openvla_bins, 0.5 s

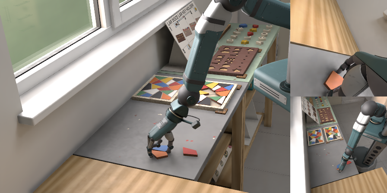R 53 201 1514, 3 83 55, -95 20 -25, 33, tips 15 14 124, 15 79 126, 6 43 75. Base. Camera 866, -8 -89 -44

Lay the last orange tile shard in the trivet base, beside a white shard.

128 128 127 128 128 128 33 128 133 127 128 122 127 128 128 127 128 128 128
